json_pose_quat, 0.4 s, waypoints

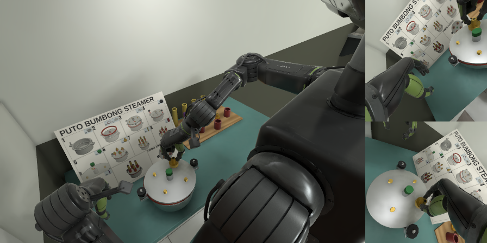R 390 108 947, 0 0 -100, 74 67 0, 6, tips 15 32 125, 16 62 126, 7 44 69, -10 42 62, -21 40 56. L 369 369 972, 0 0 -100, -93 36 0, 41, tips 15 -19 124, 23 -75 125, 6 -75 125, -10 -40 66, -22 -39 60. Base. Camera 11 356 1470, 61 -49 -62, -66 -75 -6
{"right": {"position": [0.390, 0.108, 0.947], "rotation": [0.002, 0.407, 0.914, 0.001], "gripper": 0.006, "thumb": [0.015, 0.032, 0.125], "index": [0.016, 0.062, 0.126], "middle": [0.007, 0.044, 0.069], "ring": [-0.010, 0.042, 0.062], "little": [-0.021, 0.040, 0.056]}, "left": {"position": [0.369, 0.369, 0.972], "rotation": [0.001, -0.568, 0.823, 0.000], "gripper": 0.041, "thumb": [0.015, -0.019, 0.124], "index": [0.023, -0.075, 0.125], "middle": [0.006, -0.075, 0.125], "ring": [-0.010, -0.040, 0.066], "little": [-0.022, -0.039, 0.060]}, "base": [0.000, 0.000, 0.000]}

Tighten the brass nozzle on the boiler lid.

{"right": {"position": [0.389, 0.108, 0.947], "gripper": 0.009, "thumb": [0.004, 0.031, 0.124], "index": [0.025, 0.063, 0.125], "middle": [0.007, 0.044, 0.068], "little": [-0.021, 0.040, 0.055]}, "left": {"rotation": [0.001, -0.568, 0.823, 0.001], "index": [0.023, -0.074, 0.125], "little": [-0.021, -0.039, 0.060]}}
